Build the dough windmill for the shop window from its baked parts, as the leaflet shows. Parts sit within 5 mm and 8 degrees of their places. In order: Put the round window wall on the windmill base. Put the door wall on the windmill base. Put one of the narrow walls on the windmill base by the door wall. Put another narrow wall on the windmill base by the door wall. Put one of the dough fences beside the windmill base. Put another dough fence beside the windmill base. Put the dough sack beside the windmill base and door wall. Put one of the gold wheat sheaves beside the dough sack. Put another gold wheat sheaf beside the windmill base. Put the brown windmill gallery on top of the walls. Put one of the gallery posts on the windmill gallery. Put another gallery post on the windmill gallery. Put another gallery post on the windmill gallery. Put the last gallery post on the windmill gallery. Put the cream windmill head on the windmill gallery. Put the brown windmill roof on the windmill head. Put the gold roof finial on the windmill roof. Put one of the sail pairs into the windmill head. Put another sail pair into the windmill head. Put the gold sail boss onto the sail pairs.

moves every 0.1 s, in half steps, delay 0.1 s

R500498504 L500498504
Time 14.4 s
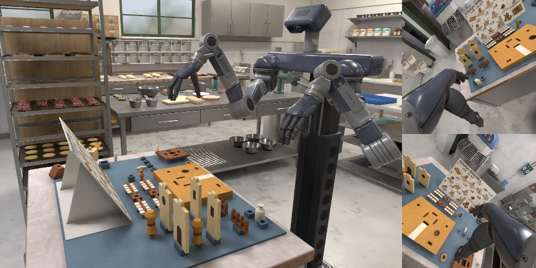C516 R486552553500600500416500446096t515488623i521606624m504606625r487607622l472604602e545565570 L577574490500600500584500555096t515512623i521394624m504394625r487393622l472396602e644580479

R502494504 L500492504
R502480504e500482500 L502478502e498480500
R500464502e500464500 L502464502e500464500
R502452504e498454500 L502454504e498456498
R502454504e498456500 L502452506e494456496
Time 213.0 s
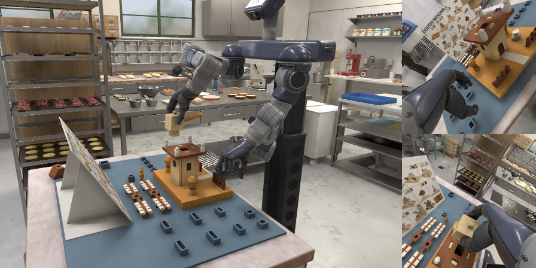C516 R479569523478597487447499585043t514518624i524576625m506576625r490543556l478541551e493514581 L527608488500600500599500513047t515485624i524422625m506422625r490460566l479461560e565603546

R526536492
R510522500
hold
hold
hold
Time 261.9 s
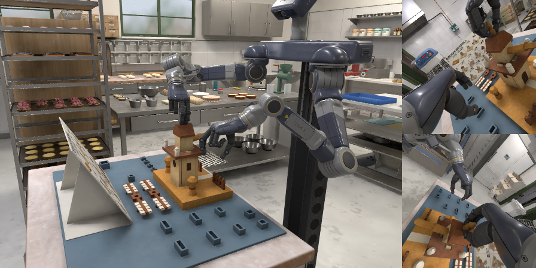C516 R484569521501599489524489404008t515537623i523561625m505559624r490543556l478542551e490537625 L511586483469595499595531504047t515485624i524422625m506422625r490460566l479461560e613593482

hold
hold
Rt500511496i499491497m501495498 L476496504506496498500
Rt500499500i500499500m500499500 L450496504512492496500
Rt500499500i500502500m500501500 L428508506514488494500
R500498502t500498500i499503500m500503500 L418526506516486494500
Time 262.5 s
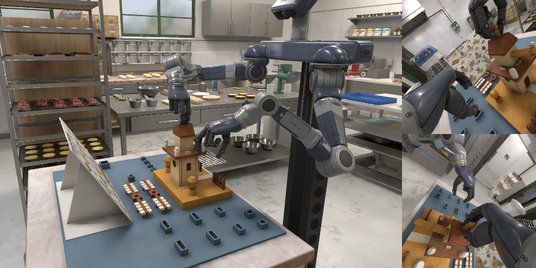C516 R485569521501599489524489404010t515536623i524562625m505559624r490543556l478542551e490537625 L506585484471596502595529508047t515485624i524422625m506422625r490460566l479461560e608590479

R500478506t500497500i499504500m500505500 L414540508518486494500
R502454508t500491500i500507500m500508501r500499502l500499501 L414546508518486494500e440478500
R502438512500502500500t500491501i500507500m500507501r500497503l501497503 L414548508518486494500
R500438518498504500500i500503500m501505501r500498506l501498505e500470508 L416550508518486494500
R492458540494514500500t500497501r500499504e504482540 L416550508520484494500
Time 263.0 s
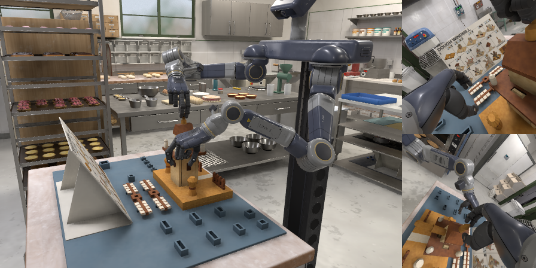C516 R484561523501599489524489403026t515527623i524570625m505567625r490541558l478540552e490532626 L482596486477596515595519525047t515485624i524422625m506422625r490460566l479461560e590584478

R482482562490526500500r500500503l500500502e512502576 L414550508518484494500
R476514576488530498500m500501500r500500502l500500502 L414552508518486494500
R476538580488532498500t500499500r500500502e530540594 L416554508518486494500
R478548578488532500500r500500502e540542596 L426558506516486496500
R478548574488532500500r500500502l500500502e546546586 L438560504512488496500
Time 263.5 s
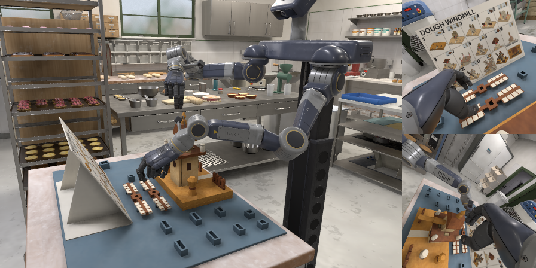C516 R479559538498598481501481402031t515524624i523570625m506570625r490540563l478539557e495535646 L458611488481594530592506539047t515485624i524422625m506422625r490460566l479461560e570576483

R480546570488530500500r500500502e550544576 L454554500508490498500
R482544566490528500500r500500502e552542568 L470542500506494500500
R486534554492522500500l501500501e544534548 L488524500504496500500
R492524538494516500500 L500506498
R498512518498510500500
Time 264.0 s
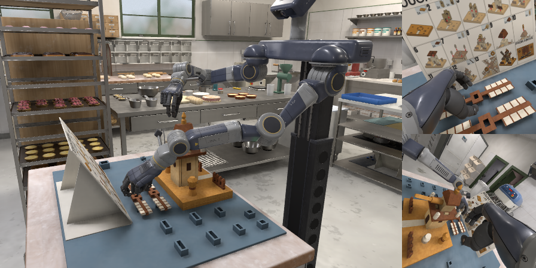C516 R472571557492596472476470408032t514523624i523570625m506570625r490540566l478539559e509546666 L446623490482591537589499546047t515485624i524422625m506422625r490460566l479461560e557568493

R502502504
R502500498500500500500
hold
R502498500
hold
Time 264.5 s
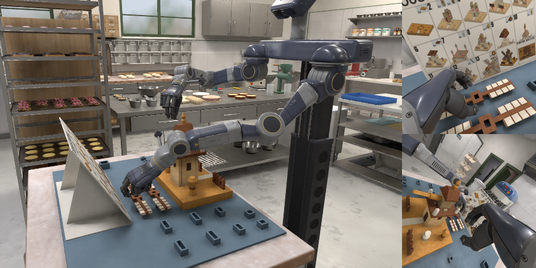C516 R472573559491595470472469409032t514523624i523570625m506570625r490540566l479539560e511548669 L446623489482591537589499546047t515485624i524422625m506422625r490460566l479461560e557568493

hold
hold
L506496500
hold
L506498500
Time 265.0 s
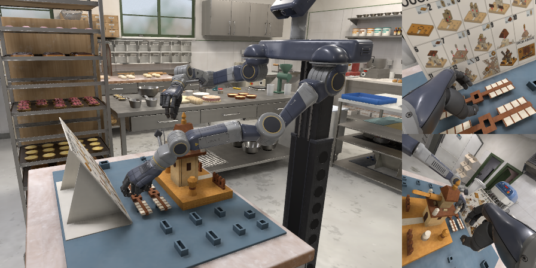C516 R471573559491595470472469409032t514523624i523570625m506570625r490540566l479539560e511548669 L446623489482591537589499546047t515485624i524422625m506422625r490460566l479461560e557568493

hold
hold
L500516506
L496534512
L496536516498500502500
L498526512
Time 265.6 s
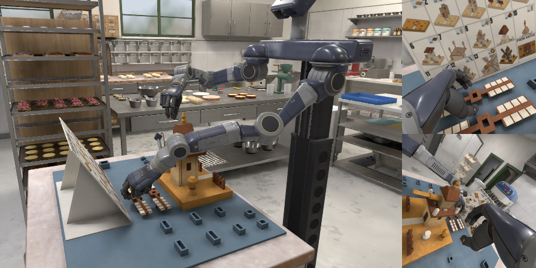C516 R472573559491595471472469409032t514523624i523570625m506570625r490540566l479539560e511548669 L446627490482591537589499546047t515485624i524422625m506422625r490460566l479461560e555568495

L502514506500500500500
hold
hold
hold
hold
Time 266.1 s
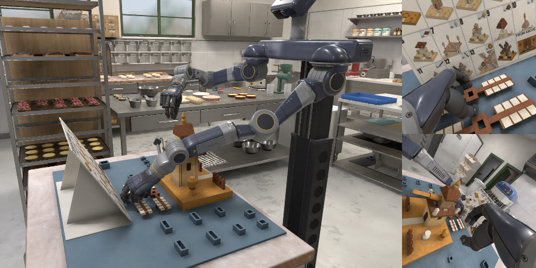C516 R471573559491595471472469409032t514523624i523570625m506570625r490540566l479539560e511548669 L445631492482591536589500546047t515485624i524422625m506422625r490460566l479461560e553567499

R494500478500506492500t501495500i500505500m500505500 Lt500496500i500504500m500504500
R486500454500512484500t501487500i500513500m500513500 Lt500488500i500512500m500512500
R478502434500516480500t500479500i500520500m500521500 Lt500491500i500508500m500508500
R472502422498520476500t500477500i500523500m500523500e446474428 L506494498t501489498i499505499m500505498r500500499l500500499
R472502414498524472500i500515500e448478418 L512474490500502500500t503475492i498511496m500511495r500500497l500500498
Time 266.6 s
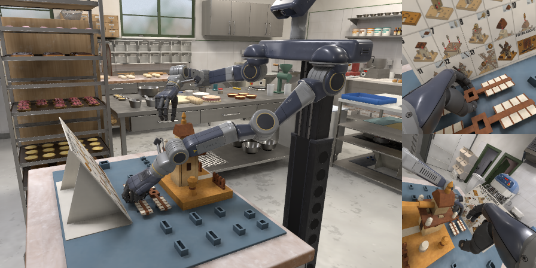C516 R467574548500596471459473413065t515507625i523587625m506587625r490540566l479539560e504546661 L445631492482591536589500546030t515476624i524431625m506431625r490460566l479461560e553567499

R472500414498524472500i500508500e454484412 L524452478498504500500t505462484i498519494m499518492l501500497
R472500414498524472500i500502500e462486410 L544440464494510500500t504461483i498522493m499520492r500500497
R470502414498524472500t500499500e468490404 L562438456490516498500i498522493m499520492r500500497l501499497
R470506414498524474500e476496404 L568436450488520498500t504463483r500500497
R472516416498524474500e484502404 L570438448488522498500t504466486i498518495m500516494r500500497l500500498
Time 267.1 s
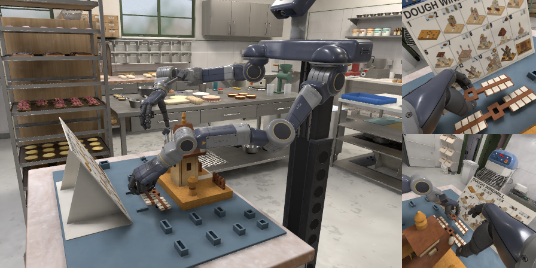C516 R459575524520592467436487425089t515495624i523599625m506598625r490540566l479539560e493541638 L455618483485594532592502538025t514473624i524433625m505433624r490460561l479461555e564572487

R472540424498522474500e492512406 L572440452488524498500t503471489i498514496m500513495r500500497l500500498
R476566434498520478500e500526414 L576440458488524498500t502477493i498511497m500511497l500500498
R484588454500514484500e510542436 L584446470486524496500t502482495i499509498m500508498r500499498l500499498
R490598472500510490500e514550450 L592454486486526496500t501485496i499508498m500507498e558508468
R494604484498506494500e516554460 L598466511486524498500t501488497i500506498m500506498l500499499e564518478
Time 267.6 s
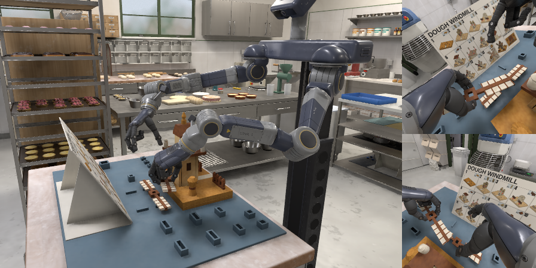C516 R453591506533587463423502437089t515495624i523599625m506598625r490540566l479539560e491546615 L476603471492597522598504518027t514474624i524432625m506432625r490460558l479460552e578575476

R496604490498504496500 L600478529488524498500t501489497r499499499l500499499e564528490
R496602492500504498500 L598488543488524496500t502484496i499508498m500508497e560532502
R496594490500506498500 L596494548488522496500t502479493i498510497m500510496r500499499l500499499e558532508
R498576490500504498500 L596496550488520496500t503475492i498512497m499512495r500498499e558530514
R500556494500502498500 L594496548488522496500e556530518
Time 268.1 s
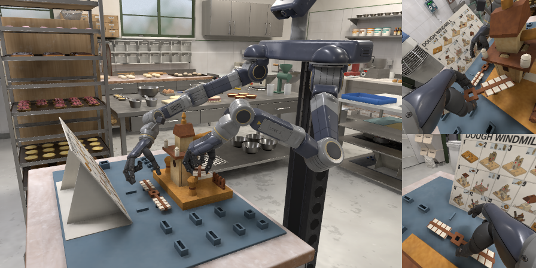C516 R451618502535585461420505440089t515495624i523599625m506598625r490540566l479539560e497559604 L502599480497599510600504497026t514474624i523432625m506432625r490458556l478458551e597583474

R502530500 L592496548490522496500t503473491i499514496m499513495e552528520
L586498546490520496500e548526522
L570496540492516498500t503474491e538518520
L552498530494512498500t503475492i498513497m500512496
L528500516
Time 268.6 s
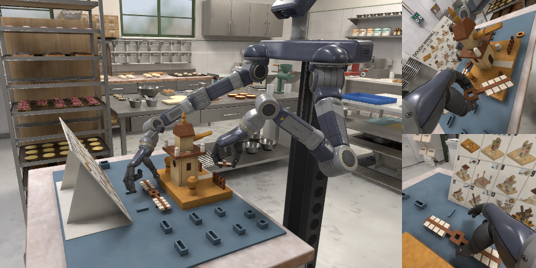C516 R451624502535585461420506440089t515495624i523599625m506598625r490540566l479539560e499562600 L524598490499600501598501480026t514474624i524433625m506432625r490457556l478458551e612591480

Lt502477493i499512497m500511496
Lt502478494i499511497m500510497
Lt502480494i499510497m500509497
Lt502482495i499509497
Lt502483495m500508497
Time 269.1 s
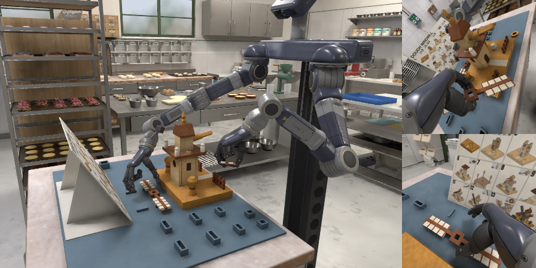C516 R451624502535585461420506440089t515495624i523599625m506598625r490540566l479539560e499562600 L526598491500600500598500479026t514474624i524433625m506432625r490457556l478458551e614592482

L502498504t502484496i499508498
R504496504 L500500504t502482495i499509498m499509497
L500500504t502480495i499510498
Lt502480494
hold
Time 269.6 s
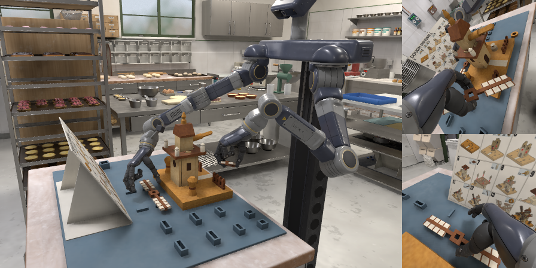C516 R451624502535585461420506440089t515495624i523599625m506598625r490540566l479539560e499562600 L526598492500600500598500479026t515474624i524432625m506432625r490457556l478458551e614592482

R502498502 Lt502481495
R506508498 Lt502483495i498509497
R514524490
R518532486 Lm500508497
R516528488 Lt502481495m500509497
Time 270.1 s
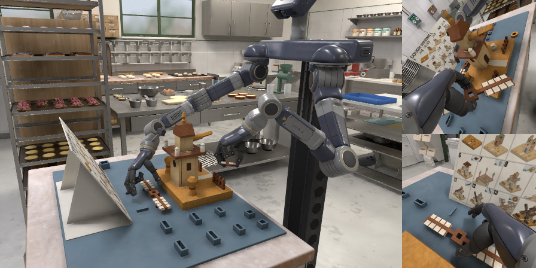C516 R453627500535585461420506440089t515495624i523599625m506598625r490540566l479539560e500564598 L526598492500600500598500479027t515474624i523432625m506432625r490457556l478458551e614592482

R512520494 Lt502479494i499511498m500510497
Lt502478493i499511497m500510496
R502500502
Lt502479494
Rm500501500 Lt502480494i499510497
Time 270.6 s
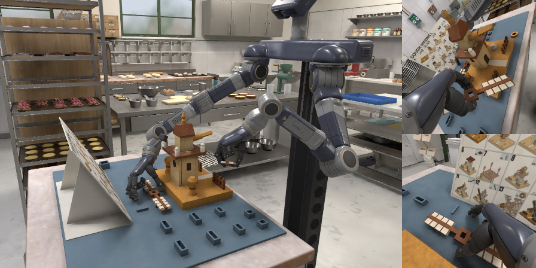C516 R454631498535585460420505440088t515495624i523599625m507598625r490540566l479539560e503565595 L526598492500600500598500479026t515474624i524433625m507433625r490457556l478458551e614592482

Rt500509500i500491500m500491500
Rt500512500i500488500m500487500 Lm499509497
Rt500512500i500489500 Li499509498
Rt500511500i500488500m499488500
Rt500511500i500488500m499488500 Lt502481495
R504498504t500511500i500488500m499488500
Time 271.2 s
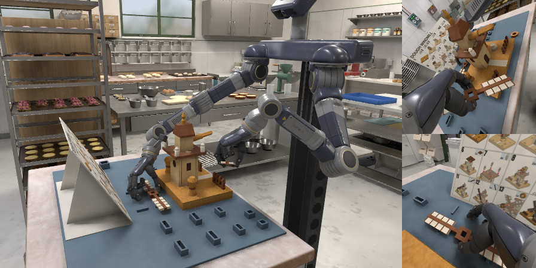C516 R454631498535585460420505440061t515508625i523584626m507585625r490540566l479539560e503565595 L526598492500600500598500479026t515474624i524432625m506432625r490457556l478458551e613592482

Rt500510500i500488500m500488500
Rt500509500i500493500m500489500
Rt500509500i500494500m500495500 Lt501482495m500508497
Rt500504500m500496500
Rt500504499i500497499m500497499 Lt501483495
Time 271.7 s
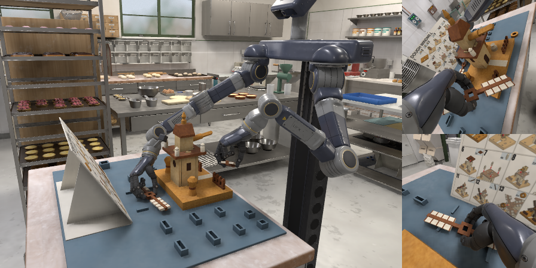C516 R454631498535585461420506440031t515523625i523569626m506569625r490540566l479539560e503565595 L526598492500600500598500479027t515474624i524432625m506432625r490457556l478458551e614592482

Rt502517495i499491497m500491497r500500498l500500498
Rt503529490i498486496m499486495r500500497l500500497
Rt502522493i499490497m499490496r500500497l501500497
Rt502519494r500500497l501501497 Lt502481495m499509497
Rt501517495r500500497
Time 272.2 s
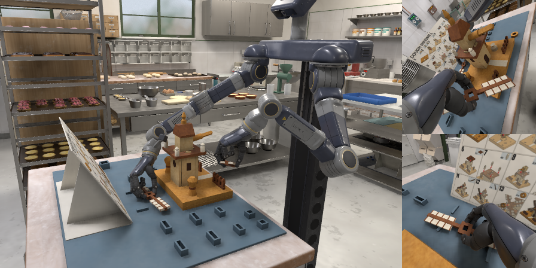C516 R454631498535585461420506440026t515526624i523567625m506567625r490540563l479539557e503565595 L526598492500600500598500479027t514474624i524433625m506432625r490457556l478458551e614592482

Ri499491498m500492497r500500497l500500498
Rt501517496r500500497l500500498
R498482508i499492498l500500498
R492458516r500501497l500501498
R490430518t501516496l500501498
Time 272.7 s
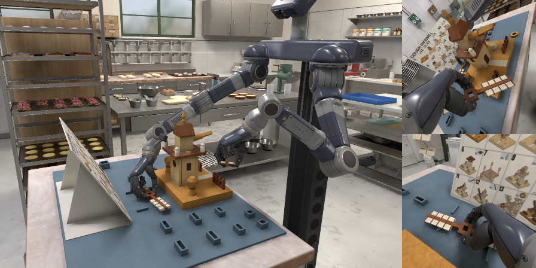C516 R454630499535585461420506440027t515525624i524567625m506567625r490540559l479540553e502565596 L526598492500600500598500479027t514474624i524433625m506432625r490457556l478458551e614592482

R496408512t501517496
R500394506t502519495i499491498m500491497r500501499l500501499e470448528
R502390504t502521494i499490497m500490497e474442522
R502390502t502522493i499489497m500490496r499501499e480444514
R502390500r499501499e486446510
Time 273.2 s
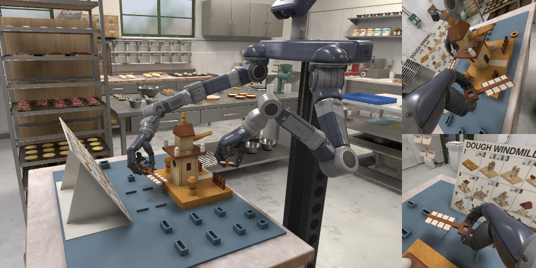C516 R452606501535585461420505440027t515525624i524567625m507567625r490541557l478541551e495554605 L526598492500600500598500479027t514474624i524433625m506432625r490457556l478458551e613592482

R506390504t502521494i499490497m499490496r499502499e486446506
R506388508e488444506
R512392518502496502500e490444514
R520398534504492506500t502519494e492446532
R530408552506488510500
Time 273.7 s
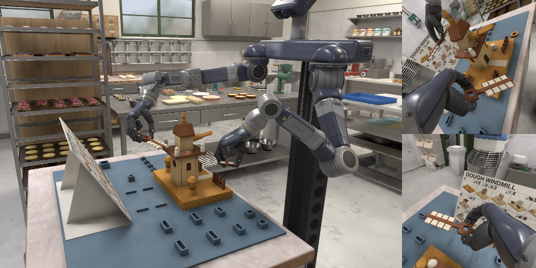C516 R453576502535586462420505440027t515525624i524567625m506567625r490543556l478542551e491538609 L526598492500600500598500479027t514474624i524433625m506432625r490457556l478458551e614592482

R538422568508484514500t502519495i498491498m500491497
R544434578510480516500
R546440582512478516500t502521494i498490497m500490496e506466570
R548444584512478516500t502520494e510462568
R548448584512480518500e514466566
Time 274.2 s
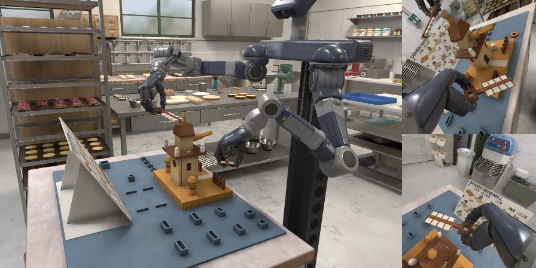C516 R463556521527592473430500429027t515525624i523567625m507567625r489543556l478542551e490527627 L526598492500600500598500479027t514474624i524433625m506432625r490457556l478458551e614592482

R550448584512480518500e518470564
R550446584512478516500e520470558
R550446584512478516500e520484554
R550446584512478516500e516502544
R550454584512478516500e512520538
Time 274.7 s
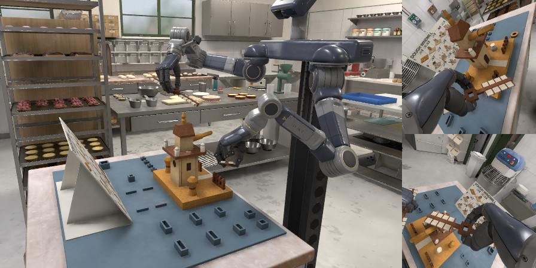C516 R475542544515598488445498417027t515525624i523567625m507567625r489543556l478542551e496518645 L526598492500600500598500479027t514474624i524433625m506432625r490457556l478458551e613592482

R550464586512478516500e518518546
R544498578510480516500
R534548558508486512500
R520586534506492506500
R508604514e514564526 Le498496498
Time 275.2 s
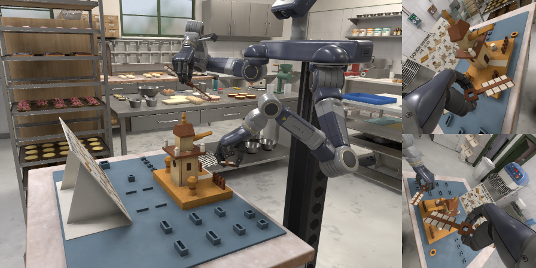C516 R487540565500600499460499408027t515525624i523567625m507567625r489543556l478542551e501525659 L526598492500600500598500479027t514474624i524433625m506432625r490457556l478458551e613592482

R502608502e516560522
R502606500
R504604500500498500500
R504600502
R504588502e520550510
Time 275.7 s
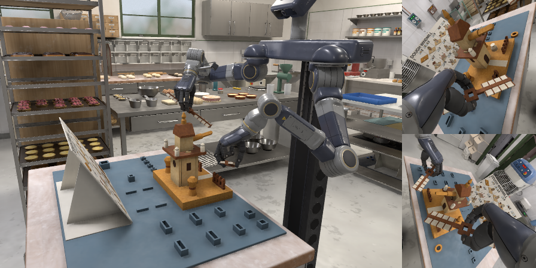C516 R487569567500600500462501408027t515525624i523567625m507567625r489543556l478542551e506543664 L526598492500600500598500479027t514474624i524433625m506432625r490457556l478458551e614592482

R502570502
R502544500
hold
hold
R504498500
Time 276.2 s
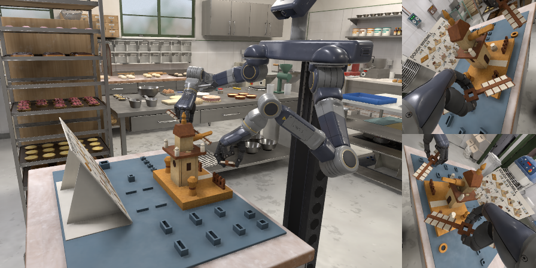C516 R487585567500600500462500407027t515525624i523567625m507567625r489543556l478542551e510552666 L526598492500600500598500479027t514474624i524433625m506432625r490457556l478458551e613592481

hold
hold
R502498502
B499500500
B491500500
B477499500
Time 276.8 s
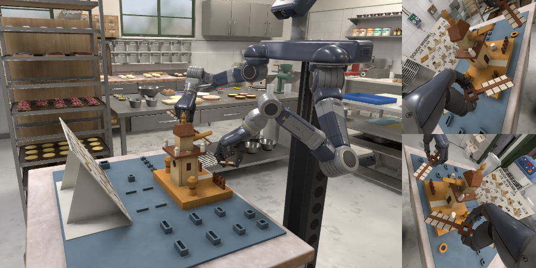C516 R487585567500600500462500407027t515525624i523567625m507567625r489543556l478542551e510552666 L526598492500600500598500479027t514474624i524433625m506432625r490457556l478458551e614592482

B462498500
B452498500
B447499500
B450499501
B459499501
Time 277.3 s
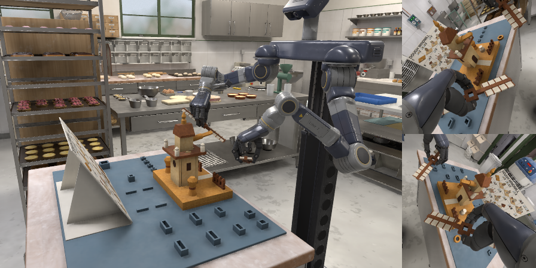C516 R506585578500600500462500407027t515525624i523567625m507567625r489543556l478542551e529552677 L545598503499600500598501479027t514474624i524433625m506432625r490457556l478458551e632592492

B473499500
B489499500
hold
hold
hold
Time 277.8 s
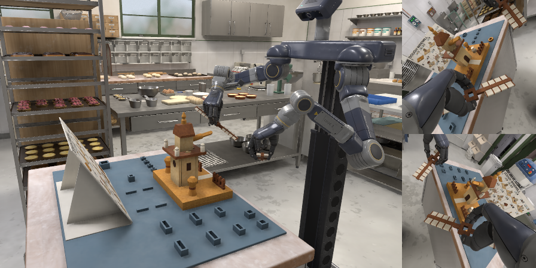C516 R517585584500600500462500407027t515525624i523567625m507567625r489543556l478542551e539553682 L556598508500600500598500479027t514474624i524433625m506432625r490457556l478458551e643592498

hold
hold
hold
hold
hold
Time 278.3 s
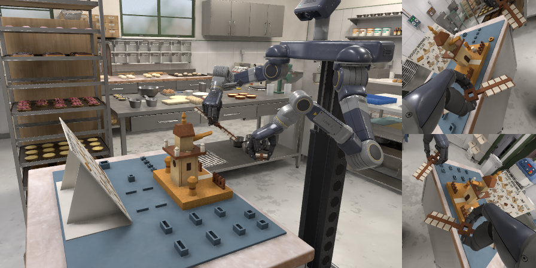C516 R517585584500600500462500407027t515525624i523567625m507567625r489543556l478542551e539552682 L556598508500600500598500479027t514474624i524433625m506432625r490457556l478458551e643592498

hold
R486510512496498502500 L496496508494506500500
R470524526490498504500 L490492516486514500500
R454538538484496506500 L484488522482520502500
R442546544482494506500 L478486524478522502500
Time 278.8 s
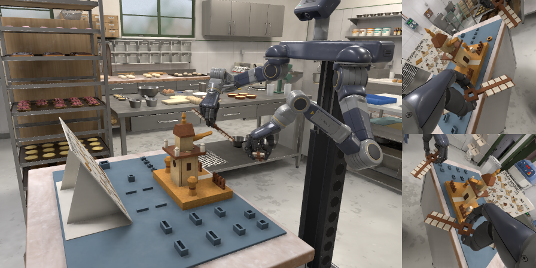C516 R513588586499600497463497407027t515525624i523567625m507567625r489543556l478542551e543556685 L554598509500600495597499474027t514474624i524433625m506432625r490457556l478458551e640591496

R436550546480496506500 L476488526476524502500
R434552546480496508500e548548506 L476488524476526502500
R436550544482494508500e536542498 L476488524476526502500
R442544540482494508500e524540488 L476488524476526502500
R454536534486496506500 L478488524476526500500
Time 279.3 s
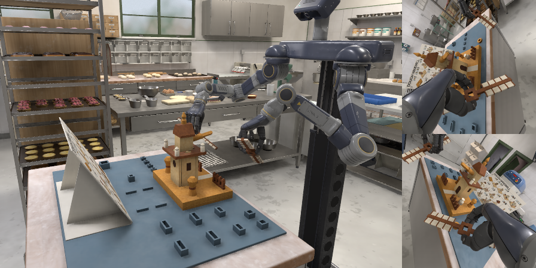C516 R495602597494598479468478408027t515525624i523567625m507567625r489543556l478542551e556570688 L546594515495596474588492453027t514474624i524433625m506432625r490457556l478458551e631584490

R468526526490498506500 L478488524476526500500
R484514514 L478488526474526502500
Ri500490497m498490496 L478488524474526502500
L478488522476526502500
R504496498500500500500 L478490524476526502500
